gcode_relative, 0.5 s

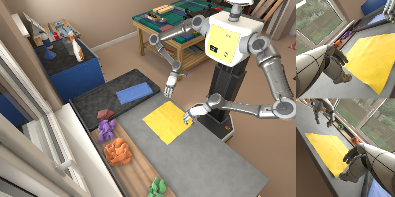R 465 -122 81, 23 8 -97, 86 45 25, 39, tips 14 23 134, 25 78 135, 7 78 135, -11 79 132. L 537 156 89, 24 -8 -97, -86 43 -25, 40, tips 14 -23 134, 25 -79 135, 7 -79 135, -11 -79 132. Base. Camera 1134 607 1061, -37 -59 -72, -81 59 -7

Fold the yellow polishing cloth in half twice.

T1 G91 G1 X6.3 Y25.5 Z1.7 A-1.4 B4.1 C16.2 S39.9
T2 G91 G1 X51.2 Y-14.1 Z2.7 A1.4 B5.0 C-16.2 S39.7
